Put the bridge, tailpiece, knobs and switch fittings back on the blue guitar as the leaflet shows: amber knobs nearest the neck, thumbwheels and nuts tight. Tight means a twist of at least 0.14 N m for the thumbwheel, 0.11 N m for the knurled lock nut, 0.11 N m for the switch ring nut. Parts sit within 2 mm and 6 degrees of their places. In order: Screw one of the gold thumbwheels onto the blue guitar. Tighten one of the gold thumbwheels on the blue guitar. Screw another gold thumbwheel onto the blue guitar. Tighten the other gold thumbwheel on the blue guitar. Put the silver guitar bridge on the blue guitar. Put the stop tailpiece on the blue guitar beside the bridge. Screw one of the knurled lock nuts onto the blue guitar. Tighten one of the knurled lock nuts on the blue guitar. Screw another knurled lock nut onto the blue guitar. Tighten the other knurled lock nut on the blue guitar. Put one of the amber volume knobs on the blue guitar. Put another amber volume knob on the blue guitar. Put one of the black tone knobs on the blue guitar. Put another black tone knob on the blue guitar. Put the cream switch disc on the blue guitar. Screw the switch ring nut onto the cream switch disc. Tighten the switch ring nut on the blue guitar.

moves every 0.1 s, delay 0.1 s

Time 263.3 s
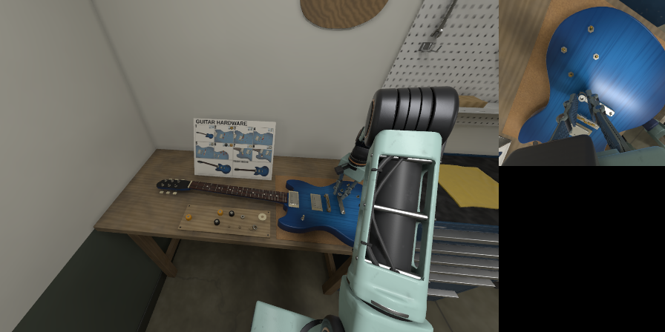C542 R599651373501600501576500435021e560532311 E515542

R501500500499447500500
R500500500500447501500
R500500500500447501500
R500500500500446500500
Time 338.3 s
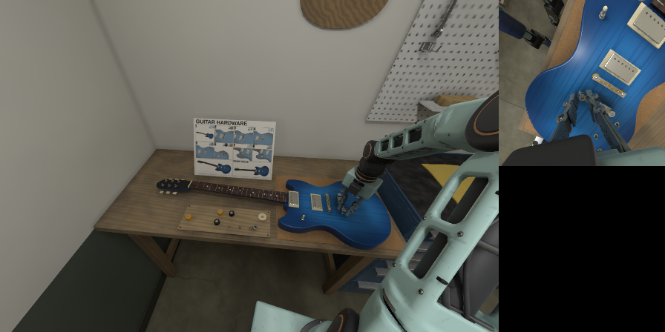C542 R596650353500600499430501571022e578522289 E515542

R501500501500492500500
hold
R500500499
R500500499500501500489
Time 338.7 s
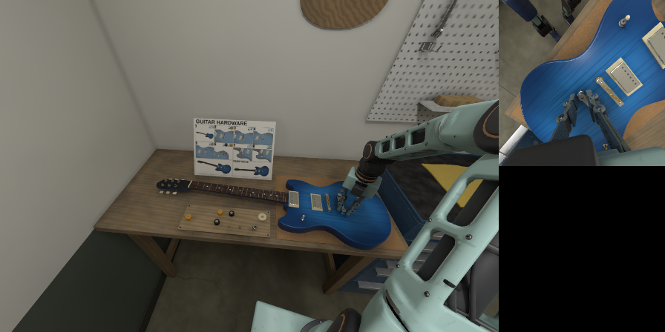C542 R597650353500600499422501562022e579523289 E515542

R500500500
hold
R501499499500500500500
hold
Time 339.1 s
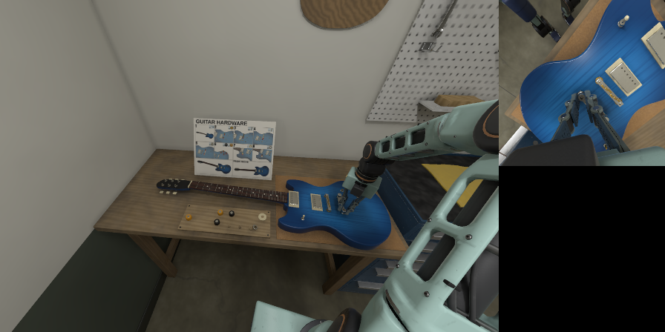C542 R596650353500600499422501563015e579523288 E515542

R501499500500500500495
R501499500500500500504
hold
hold
R501499499500508500500
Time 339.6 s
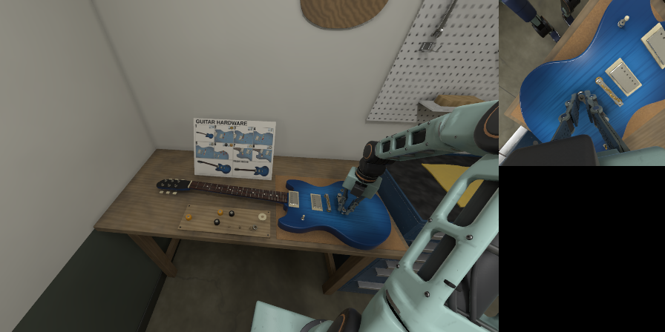C542 R596650353500600499422500563014e579523289 E515542

R501499499500518500500
R500499499500532500500
R500499499500544500500
R500500499499550500500
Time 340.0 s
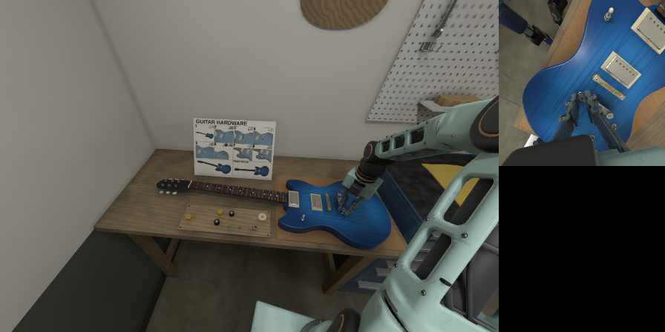C542 R596650353499600500449500586014e576522290 E515542

R500500499499549500500
R500499499499549499500
R500499499499549499500e482498509
R500499499500551500500
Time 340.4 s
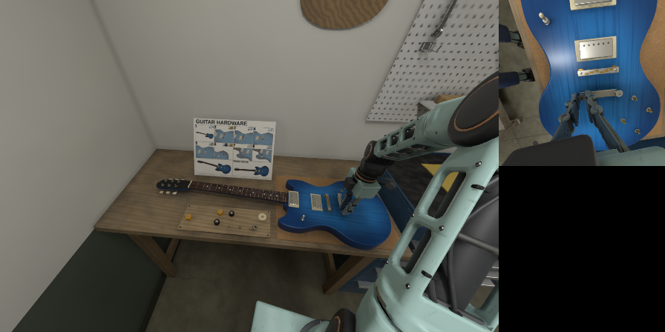C542 R596650353499600500521501598014e569521293 E515542

R500500499500550500500
R500500499499550500500
R500500499499549500500
R500499499500549500500
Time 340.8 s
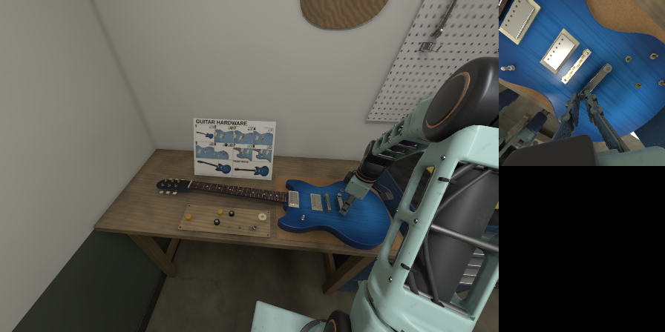C542 R596650352499600500582501557014e564521296 E515542

R499499499500550500500
R500499499499550500500
R500499499499550500500
R500499499500549500500
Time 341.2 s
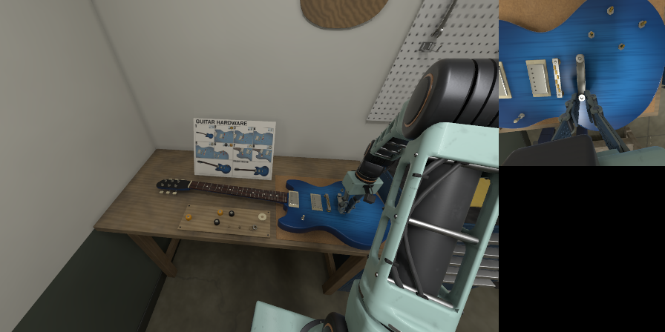C542 R596650352499600501599501485014e558521299 E515542

R500498499500550500500
R500498499499551500500
R500498499499551500500e482503509
R500499499500550499500
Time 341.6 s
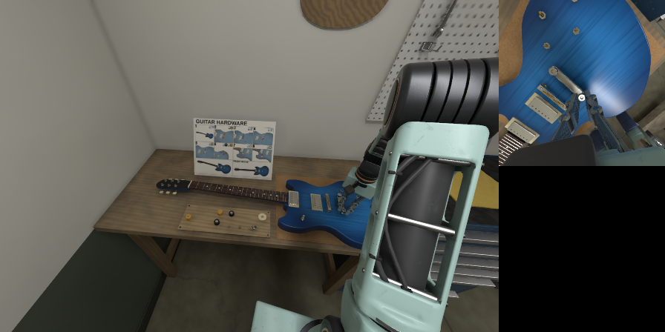C542 R595650353499600501561501421014e552522303 E515542

R500499499500549499500
R501499499499550500500
R501499499499550500500
R501499500500550500500
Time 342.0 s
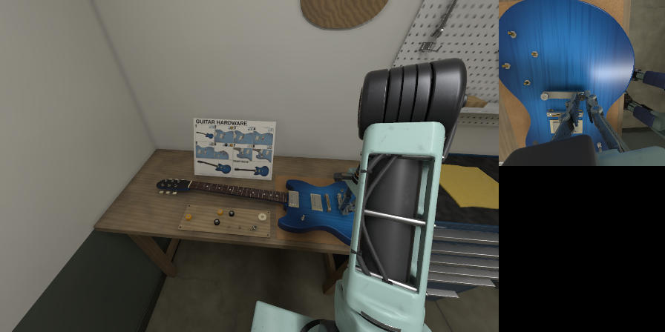C542 R596650353500600501492501400014e546525306 E515542

R501499500500550499500
R501500500500550499500
R501500500499550499500
R501500500500550500500
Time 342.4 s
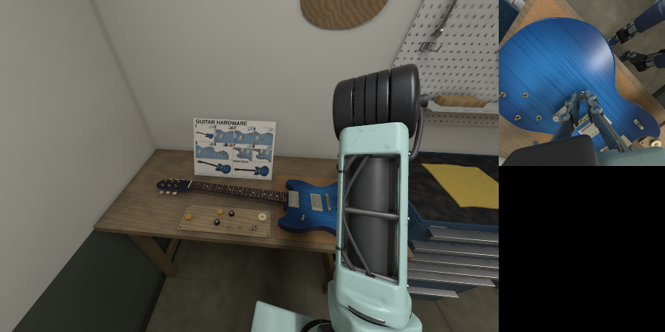C542 R596650353501600500426501433014e540528310 E515542

R501500500500550500500e483511510
R501500500500549499500
R501500500499548499500
R501500499499537500500
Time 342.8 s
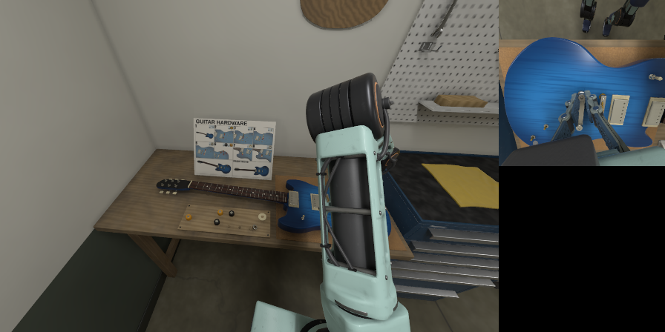C542 R596650353500600500400500502014e533532314 E515542

R501500499500523500500
R501500499500511499500
hold
hold
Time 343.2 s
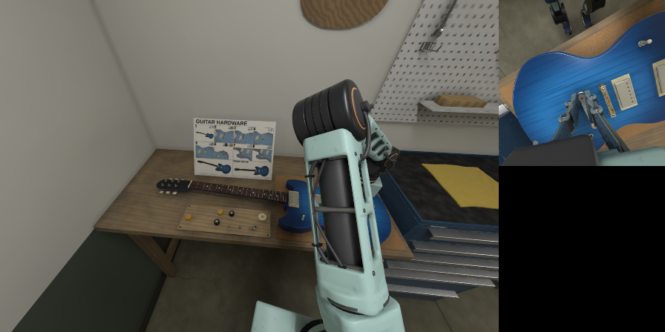C542 R596650353500600500406501533014e532534316 E515542

hold
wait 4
R501500499500500500514
R501500499500500500507
hold
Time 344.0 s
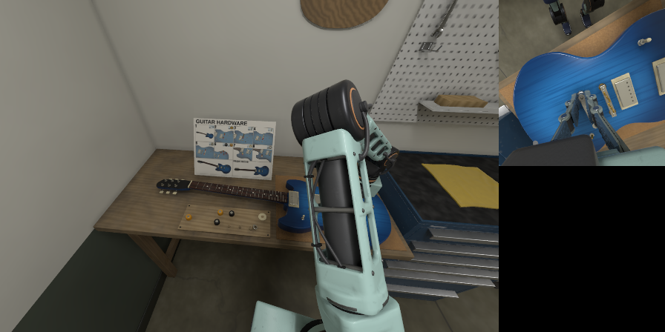C542 R597650353501600500406501533021e532534316 E515542

R499501500
R499501500500498500500
R499500500500492500500
R498499499500484500500
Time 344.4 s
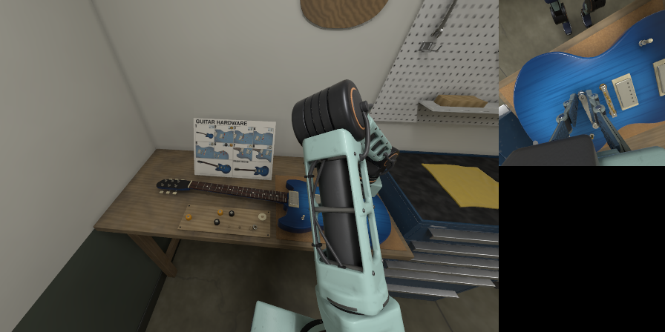C542 R597650353501600500404501528021e532533315 E515542

R498499499499469500500
R500499499499455500500
R501499500500448500500
R500499500500447500500
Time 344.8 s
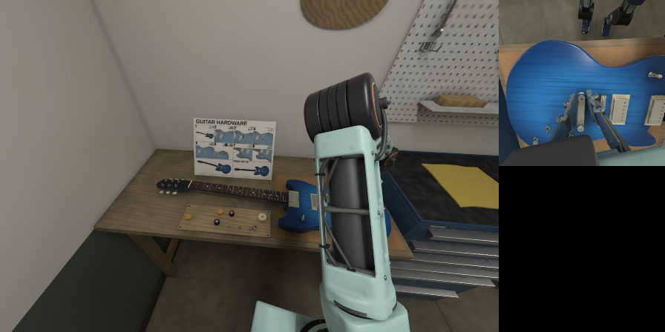C542 R596650353501600499405501469021e537529312 E515542

R500500500500446500500
R500500501500447501500
R500500500500447501500e514493493
R500500500500446500500
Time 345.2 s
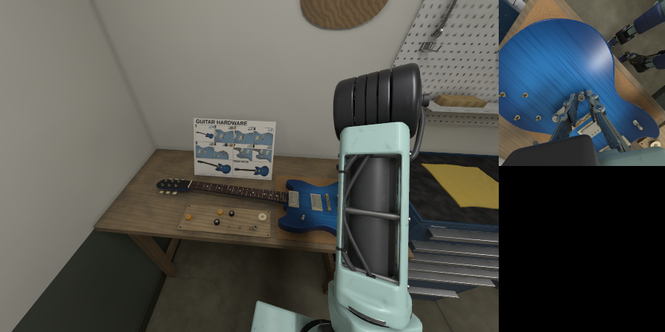C542 R596650353501600500457500410021e543525308 E515542

R499500500500447500500
R500500500500448500500
R501500500500447500500
R500500500500447501500
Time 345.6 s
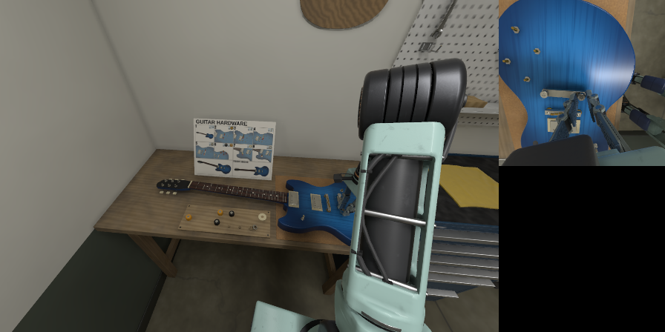C542 R595650353501600501536500407021e550523304 E515542

R500500500500448501500
R500500500500447500500
R500499500500447500500
R500500500500447500500
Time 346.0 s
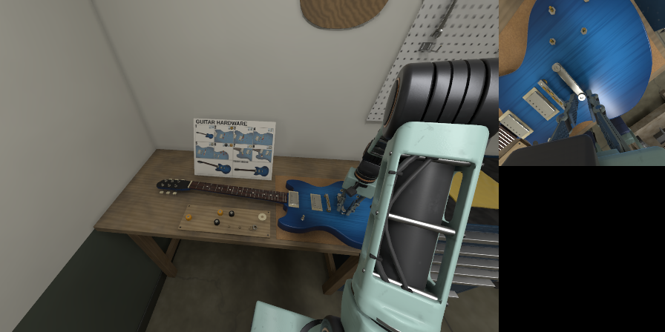C542 R595650353500600501592500461021e557521300 E515542

R500500500500446500500
R500500500500446500500
R500500500500447501500
R500500500500447501500
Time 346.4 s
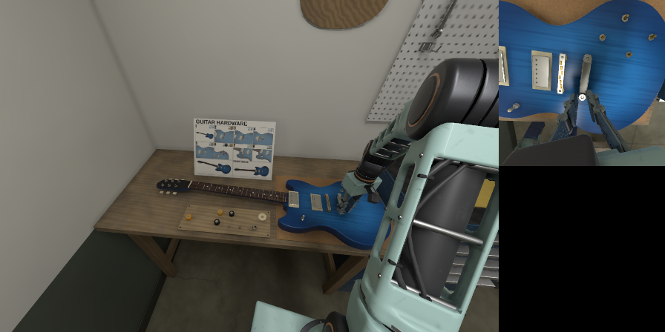C542 R596650352499600500592501540021e563521297 E515542

R500500500500447500500
R500500500500448500500e510500494
R500500500500447500500
R500501500500447500500
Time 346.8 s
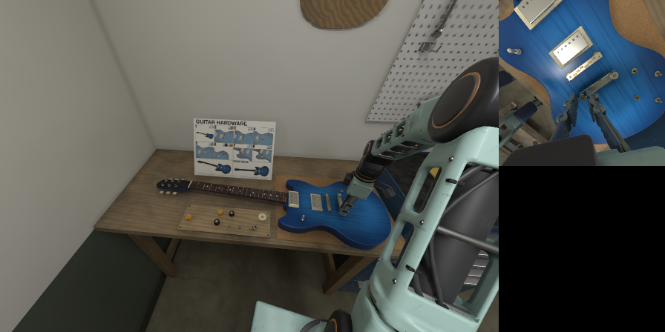C542 R596650352499600499534501594021e569521294 E515542

R500500500500447500500
R500500500500447501500
R500500500500447501500
R501501499500448500500
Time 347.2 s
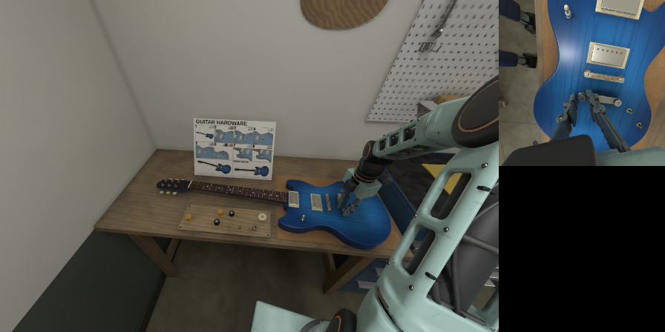C542 R596650353500600499456501590021e575522291 E515542

R500500499501460500500
R499500500500474500500
R500500500500487500500
hold
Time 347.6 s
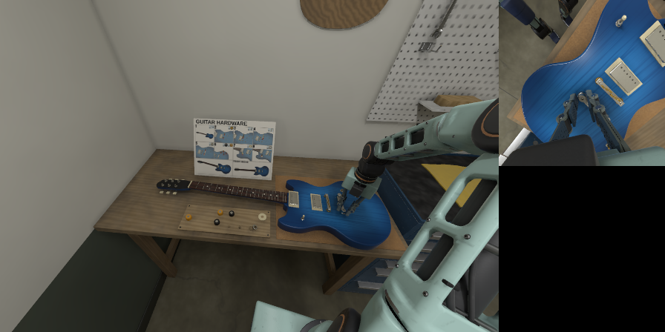C542 R596650353500600499422501563021e579522289 E515542

hold
R500500500500501500489
hold
hold
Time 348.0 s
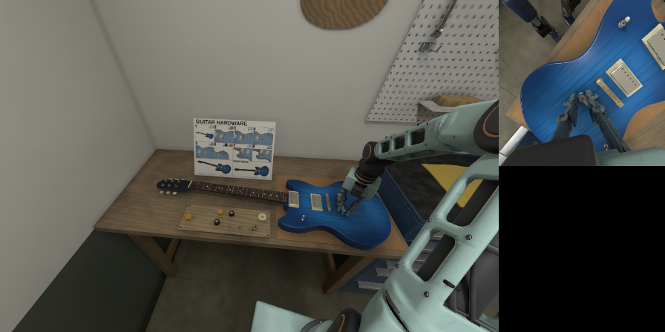C542 R596650353500600499422501563015e579522289 E515542

hold
hold
R500500500500500500495
R500500500500500500504
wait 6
R500501499500507500500
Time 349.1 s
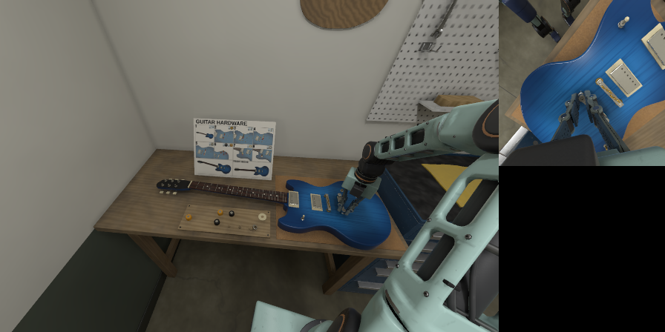C542 R596651353500600499422501563015e579522289 E515542

R500501499500517500500
R500501500500532500500
R500500500500544500500
R500500500500549500500
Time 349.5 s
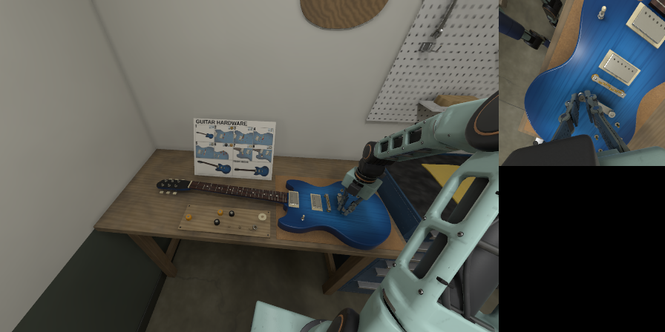C542 R596651353500600499458500591015e575522290 E515542

R500500500499549500500
R500500501499550500500
R501500500500549500500
R501500500500550500500e483499509
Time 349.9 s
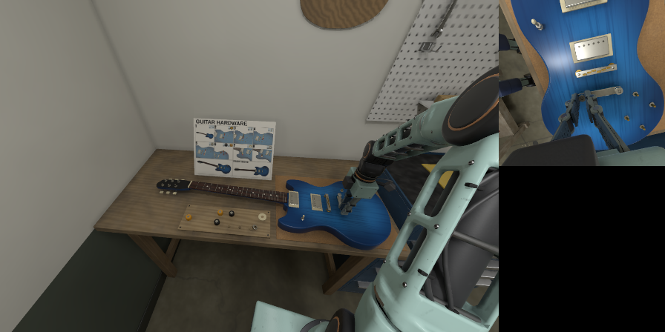C542 R596651353499600500531501595015e570521293 E515542

R500500500500549500500
R501500500499551499500
R501500500499550499500
R501499500500550500500
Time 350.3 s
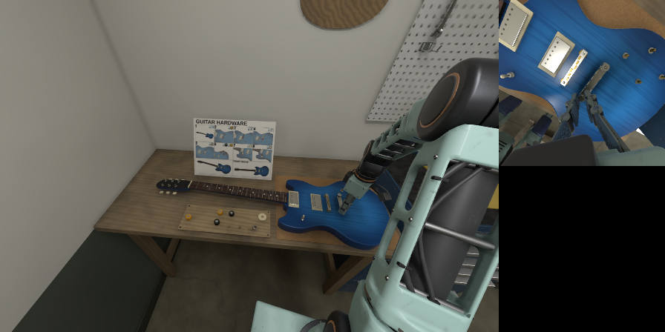C542 R596651353499600500588501548014e563521297 E515542

R501499500500549500500
R501500500500549500500
R501500500500549500500
R501500500500550500500
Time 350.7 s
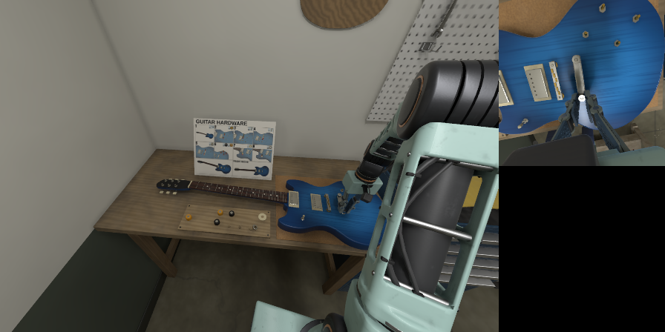C542 R596651353499600501597501476014e558521300 E515542

R501500500499550500500
R501500500499550500500
R501500500500550499500
R501500500500550499500
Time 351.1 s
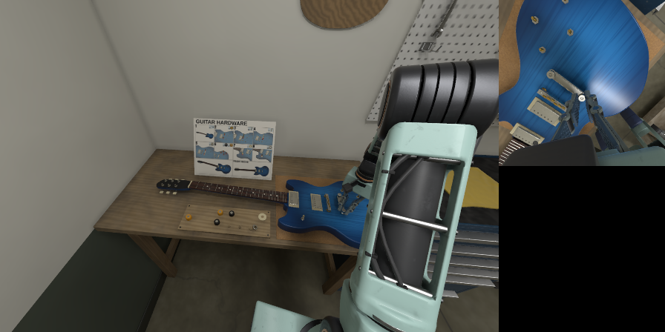C542 R596651353500600501554501416014e552523303 E515542

R501500499500550499500
R501500499500549500500
R501500499500550500500
R501500499499550500500e482507510
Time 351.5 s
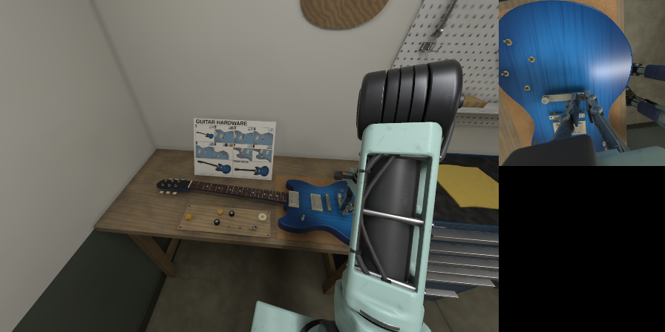C542 R596651353500600501482501402014e547524306 E515542

R500500499499550499500
R500501499499549499500
R500501499500550499500
R500500499500549500500
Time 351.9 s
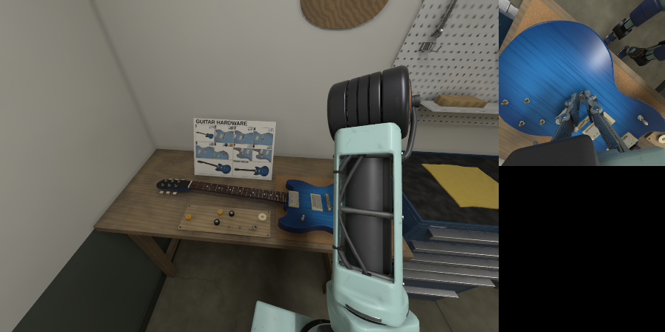C542 R596651353501600500419501441014e540528311 E515542

R500500499499550500500
R500500499499551500500
R499500499499547499500
R499500499500536499500
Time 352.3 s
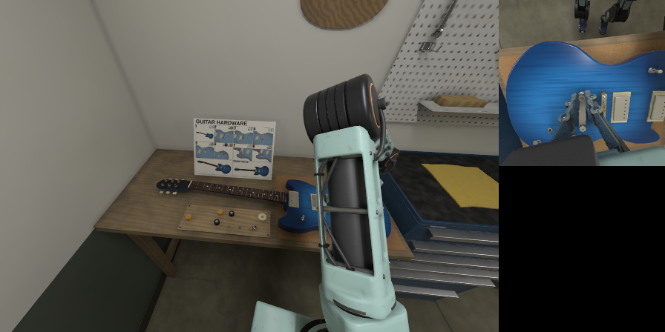C542 R596651353500600499401500511014e533532314 E515542

R499500499500524500500
R499500499500511500500
hold
hold
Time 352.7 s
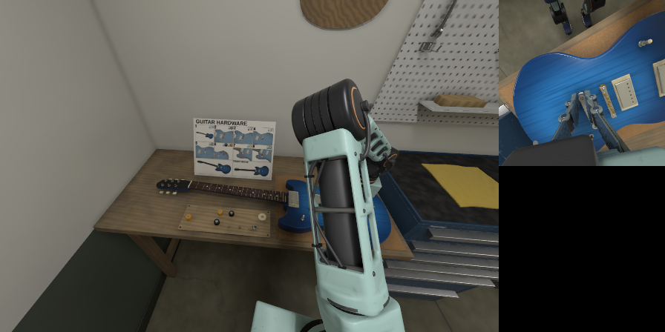C542 R596651353501600500405501532014e531533315 E515542

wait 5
R499500499499500500515
R499500499499500500507
R500500500
hold
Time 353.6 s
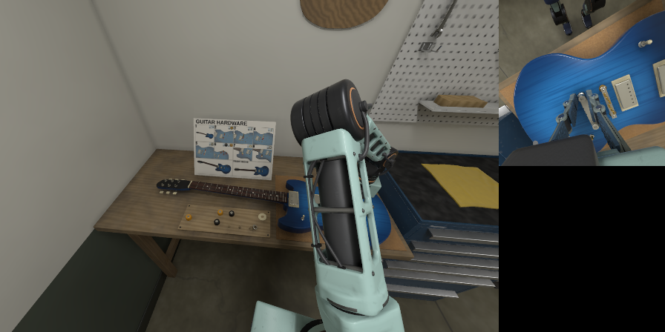C542 R596651353501600499405501533025e531533315 E515542

R500500500500499501500
R500500501500493501500
R501500501500484500500e503498499
R501500501500469500500
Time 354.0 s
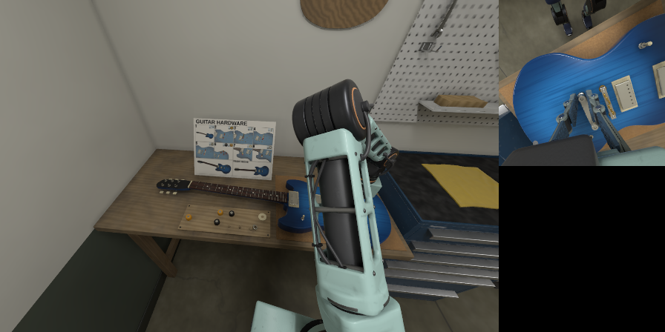C542 R596651353500600499403500525021e532533315 E515542

R500500500500455500500
R501499501501448500500
R501499500501447500500
R500500500500446500500
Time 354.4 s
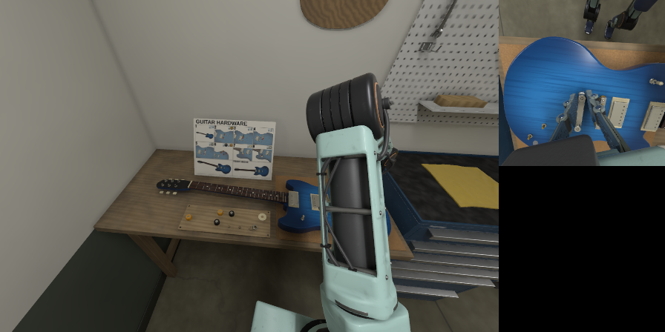C542 R596651353501600500409501459021e539528311 E515542

R500500500500447500500
R500500500500447500500
R500499500500446500500
R500500500500446500500e513495492
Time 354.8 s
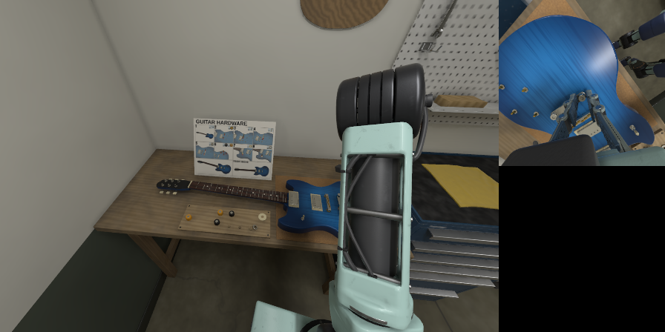C542 R596651353501600500467501406021e546525307 E515542

R501500501500447500500
R500501500500448500500
R500500500500447500500
R500500500500446500500
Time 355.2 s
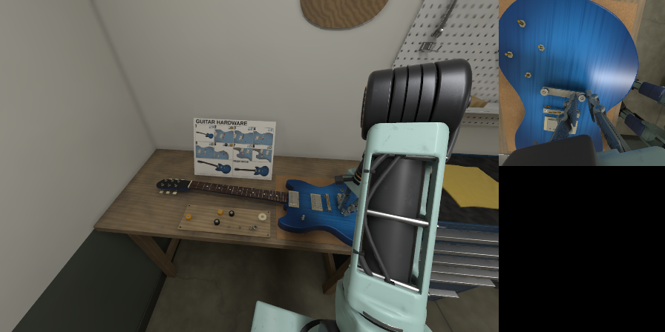C542 R596651353501600501545501410021e552523303 E515542

R500500500500446501500
R500499500500447501500
R500499500500446500500
R499500500500446500500
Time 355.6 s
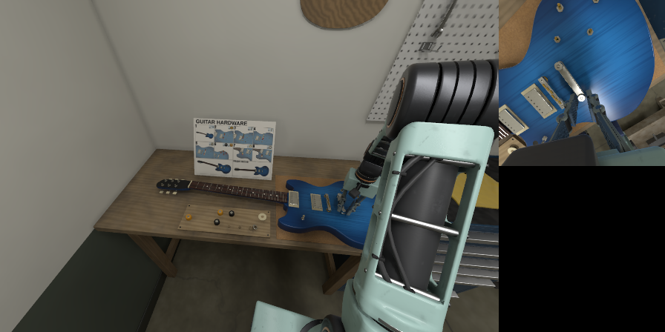C542 R596651353499600501596501471021e559521300 E515542

R499500500500447500500
R501500500500447500500
R501500500500447500500
R500500500500447500500
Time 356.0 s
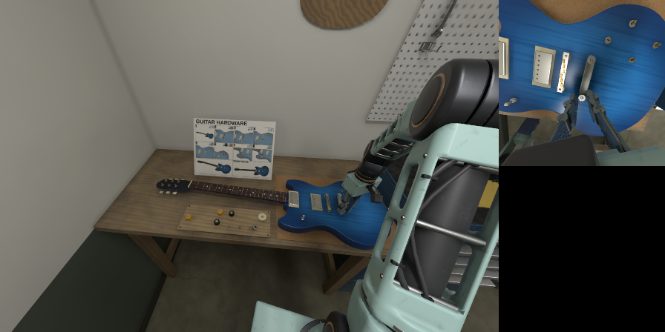C542 R596651353499600500587501549021e565521296 E515542

R500500500500447500500
R501500499500447500500e511500494
R501500500500447500500
R500500500500446500500
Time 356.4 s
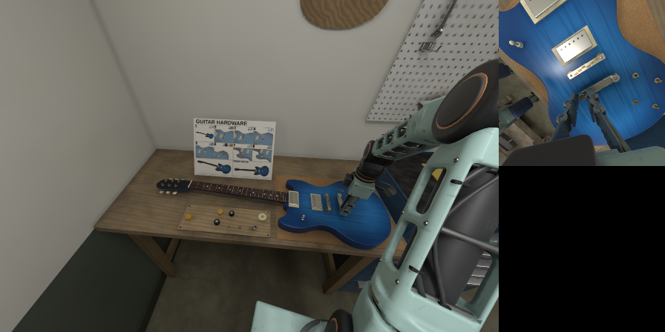C542 R597651352499600499535501594021e569521294 E515542

R500501500500447500500
R499501500500446501500
R499500500500448501500
R500499499500460500500
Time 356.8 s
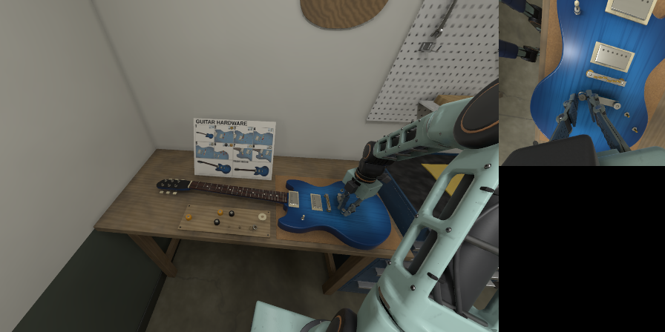C542 R597651353500600499447501585021e577522290 E515542

R500499499500475500500
R500500500500487500500
hold
hold
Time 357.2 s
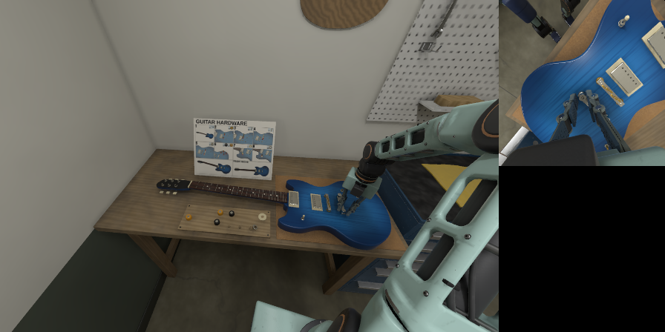C542 R597651353500600499422501562021e579523289 E515542

R499500500500501500489
hold
hold
hold
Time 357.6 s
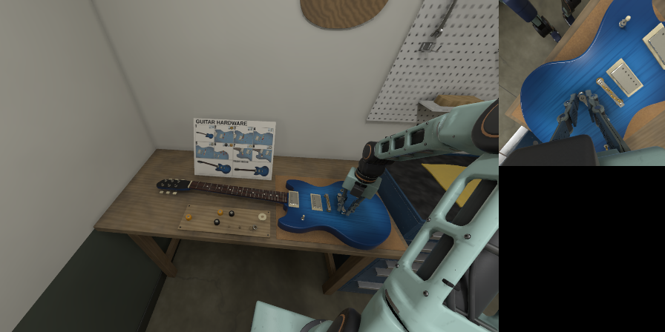C542 R596651353500600499422501563015e579523289 E515542

hold
R501500500500500500495
R501500500500500500504
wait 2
R501500500500508500500
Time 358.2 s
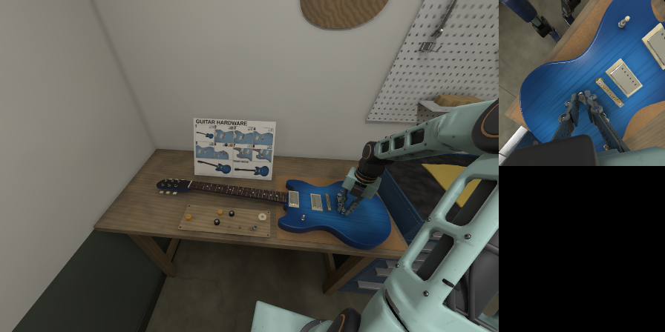C542 R596651353500600499422501563015e579523289 E515542

R501500500500517500500
R501500500500528500500
R501500500500537500500
R501500500500542500500
